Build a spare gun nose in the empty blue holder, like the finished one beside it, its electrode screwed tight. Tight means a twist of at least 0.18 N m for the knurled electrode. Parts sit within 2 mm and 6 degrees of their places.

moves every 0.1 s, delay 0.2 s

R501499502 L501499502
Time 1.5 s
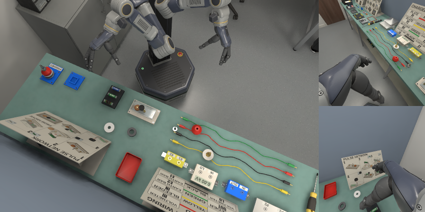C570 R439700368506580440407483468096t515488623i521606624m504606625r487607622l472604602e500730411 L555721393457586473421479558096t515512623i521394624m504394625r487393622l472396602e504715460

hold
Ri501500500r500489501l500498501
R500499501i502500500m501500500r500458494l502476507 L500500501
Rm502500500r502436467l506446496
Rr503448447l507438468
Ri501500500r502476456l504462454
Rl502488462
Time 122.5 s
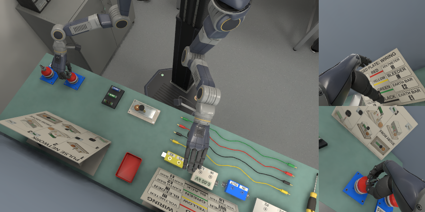C570 R369773398501600500459501409018t514530624i524562625m506563625r490540560l479540555e445723449 L523716280487587452522550584096t515512623i521394624m504394625r487393622l472396602e534724392

R501499500500546501500e523503489
R501499500500545501500e514500486
R500498500501545501500r499501499l500501498e507498481
R500498500501546500500
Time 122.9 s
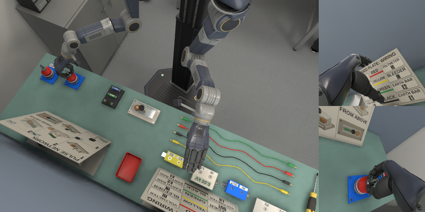C570 R369773398501600500406500466018t514530624i524562625m506563625r491541557l479541552e461726445 L523716279487587452522550584096t515512623i521394624m504394625r487393622l472396602e534724392

R500499500500549500500
R500499500501552500500r500501499
R501498500501554500500
R501498500501555500500
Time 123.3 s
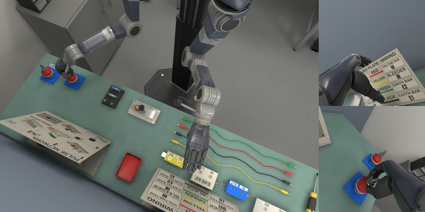C570 R368773398501600499407501538018t514530624i524562625m506563625r490542556l478542551e458723434 L523716279487587452522550584096t515512623i521394624m504394625r487393622l472396602e534724392

R500499500501556500500
R500498500501553500500
R501498500501534500500
R501498501501513499500
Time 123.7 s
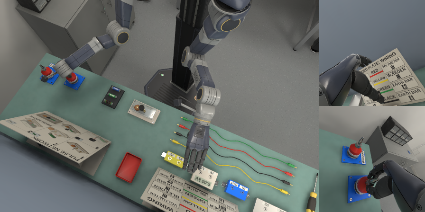C570 R368773397500600500464500593017t514530624i524562625m506563625r490543556l478542551e444711416 L523716279487587452522550584096t515512623i521394624m504394625r487393622l472396602e534724392

R501498501500503499500t504511497i499495499m500495498
Rt504509498i499496499
Rt503507498i499497499m500496498
Rt500503499i500499499m500499499
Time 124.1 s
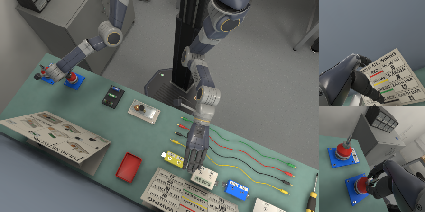C570 R368773397500600500475500597018t515530624i524562625m506563625r490543556l478542551e440708414 L523716280487587452522550584096t515512623i521394624m504394625r487393622l472396602e535724392

R501498500500498500500t499500500i500500499m500501500
R501499501500480500500t499498500i500502500m500502500
R501499501500459500500t499497500i500503500m500503500e535529525
R502499501500448500500t499497500i500504500m500503500
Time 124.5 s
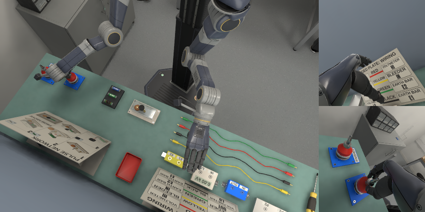C570 R368773397500600500463500593021t515528624i524563625m506565625r490543556l478542551e443711416 L523716279487587452522550584096t515512623i521394624m504394625r487393622l472396602e534724392

R502499501500445500500
R502500501499444500500t500499500i500502500r500500503l500499503
R501500501499445500500r500499504
R500500501500449500500t501500500r500498507l501498506e511509535
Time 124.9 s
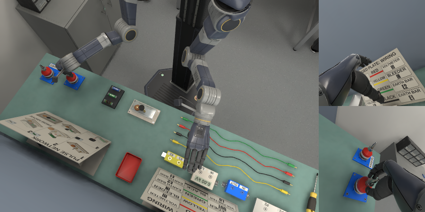C570 R369773397501600500407501538027t514525624i524567625m506568625r490543557l478541551e458723433 L523716280487587452522550584096t515512623i521394624m504394625r487393622l472396602e534724392

R500500501500452500500m501501500l500499503e502505529
R501500501499454500500r500500503e496503523
R501500500498456500500i500501500r500500502l500500502e490501517
R500500500499456500500r500500502e483498513
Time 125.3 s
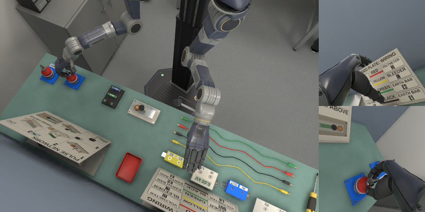C570 R369773397500600501406501466027t515525624i524567625m506568625r490541563l478540556e460726446 L523716279487587452522550584096t515512623i521394624m504394625r487393622l472396602e534724391

R500500501499454499500
R500501502499453499500r500500502l500500502
R500500502499450499500
R500499502500447499500e450483500
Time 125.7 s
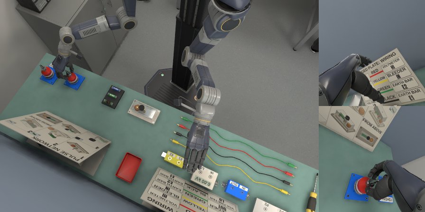C570 R369773397500600501449501414028t515525624i524568625m507569625r490541565l478540558e451724449 L523716279487587452522550584096t515512623i521394624m504394625r487393622l472396602e534724392

R500499501499445499500l501499501
R500499502499446499500
R500498502499462499500
R501498502500483499500
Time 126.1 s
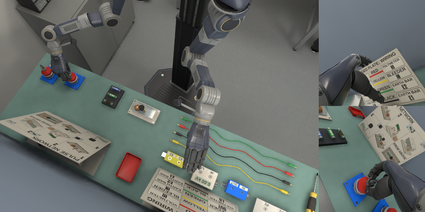C570 R368773397499600500527500404028t515525625i524568625m507569625r490541566l479539560e429715448 L523716280487587452522550584096t515512623i521394624m504394625r487393622l472396602e534724392

hold
hold
hold
hold
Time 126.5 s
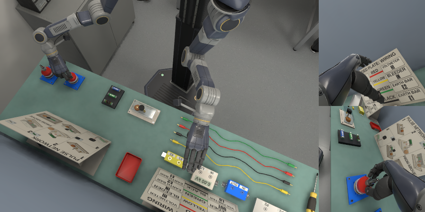C570 R369773397500600500541500409028t515525625i524568625m507569625r490541566l479539560e425711447 L523716280487587452522550584096t515512623i521394624m504394625r487393622l472396602e534724392

R500499500500500500500t500505500i500497500m500495500
R501500500500499500500
Rt500505500i500497500m500495500
R502499500500499500500t500500499i500496500m500496500
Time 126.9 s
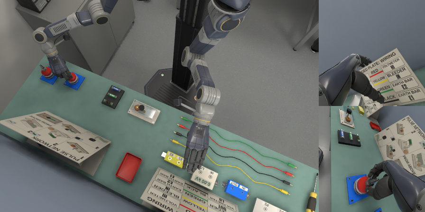C570 R368773397500600500541500409023t515528625i524566625m507565625r490541566l479539560e424711446 L523716280487587452522550584096t515512623i521394624m504394625r487393622l472396602e534724392

hold
R501499500500504500500t500499500i500496501m499500500
R501499500500523500500t500506499i499501500m500499499l500500499
R501499501500543500500t501511498i499499499m500497499r500500498l500501498
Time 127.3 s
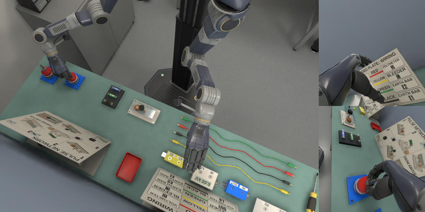C570 R368773397500600500540500408021t515526624i524563625m506563626r490541566l479539560e424711446 L523716279487587452522550584096t515512623i521394624m504394625r487393622l472396602e534724392

R502499501500553501500t502516496i499497498m500494498r500500497l501500497
R502499500500555501500t502513497i499495498l501500497
R502498499500553501500i499493498m499493497r500500497l501500497
R501498499500551501500t503511497r500500497e540510497
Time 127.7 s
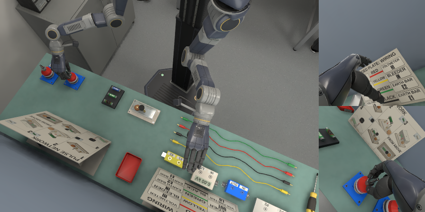C570 R368773398501600500469500405018t514530624i524564625m506562625r490541564l479539557e445722449 L523716280487587452522550584096t515512623i521394624m504394625r487393622l472396602e534724392

R500498499500549501500r500500497l500500498e532506491
R500499500500546501500t503512497m500495498r500500497l500500498e523503489
R501499500500544501500e515501486
R501498500501544500500r500501497l500501498
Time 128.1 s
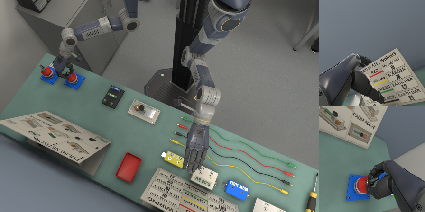C570 R368773398501600500418501443017t514530624i524564625m506561625r490540561l479539555e457725448 L523716279487587452522550584096t515512623i521394624m504394625r487393622l472396602e534724392

R501498499501545500500
R500499499501547501500
R500498499501550501500r499501498l500501499
R500498499501553500500
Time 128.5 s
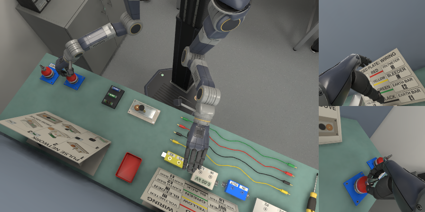C570 R369773398501600500401501515017t514530624i524564625m506561625r490541558l479540552e459725440 L523716279487587452522550584096t515512623i521394624m504394625r487393622l472396602e534724392

R500498499501555500500
R500498500501556500500t503512497r500501499l500501499
R501499500501555500500
R501498500501539500500
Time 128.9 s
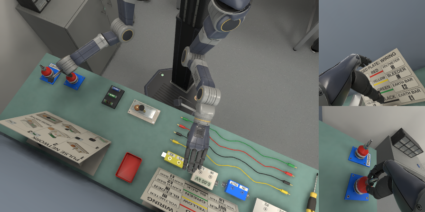C570 R368773398500600499443500582017t514530624i524564625m506561625r490542556l478541551e448716422 L523716279487587452522550584096t515512623i521394624m504394625r487393622l472396602e534724392

hold
R501498500500503499500t504509498i499495499m500497499
Rt504508498
R501498500500500500500t503507498
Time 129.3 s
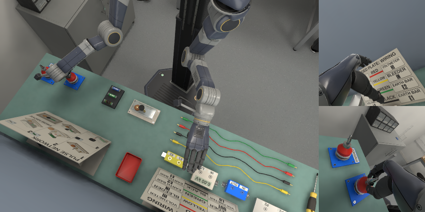C570 R368773397500600500475500597017t514530624i524564625m506561625r490543556l478542551e440709415 L523716279487587452522550584096t515512623i521394624m504394625r487393622l472396602e534724392

R501499500500501500500t500503499i500498499m500499499
Rt499500500i500500499m500501500
R501499501500486500500t499499500i500502500m500502500
R501499501500466500500t500497500i500503500m500503500e530525520
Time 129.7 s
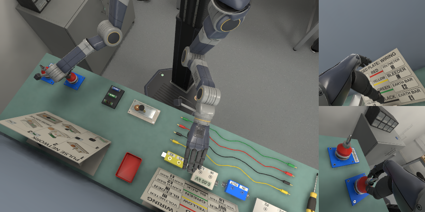C570 R369773397500600500475500597019t514529624i524565625m506562625r490543556l478542551e440709415 L523716279487587452522550584096t515512623i521394624m504394625r487393622l472396602e534724392

R502499501500454500500t500497500i500503500m500503500
R501499501500451500500i500502500
R501499501500451500500i499500500m500501500
R501500501499451500500m500502500r500500503l500498504
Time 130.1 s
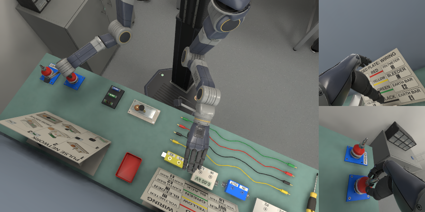C570 R369773397500600500431500572025t514526624i524568625m506565625r490543556l478542551e450717423 L523716279487587452522550584096t515512623i521394624m504394625r487393622l472396602e534724392

R501500500499451500500i500500501m500503500r500499503l500499503
R501500501500453500500i500501500r500498507l501498506
R500500501500454500500r500499504l501500503e504504523
R500500501499455500500t501500500r500500504l500500503e496502521
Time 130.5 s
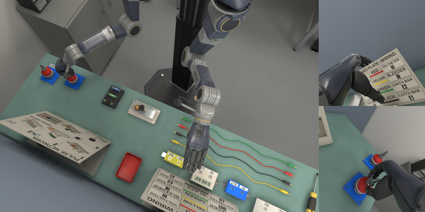C570 R369773397501600501400501499027t514526624i524568626m506568625r490541560l478540554e461725441 L523716279487587452522550584096t515512623i521394624m504394625r487393622l472396602e534724391

R501500501499455500500r500500502l500500502e489500517
R501500501499455500500m501500500r500500502e482498513
R500501501499455499500r500500502
R500501502500453499500r500500502l500500501
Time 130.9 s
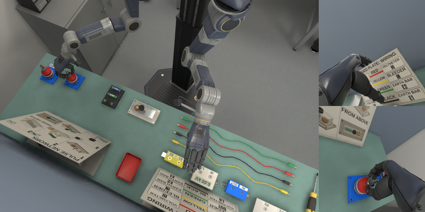C570 R369773397500600501418500443028t515526624i523568625m506568625r490541564l478540558e459726448 L523716279487587452522550584096t515512623i521394624m504394625r487393622l472396602e534724391

R500499501499458499500
R500498501499476499500r500499501
R501499502499492499500
Rl501499501
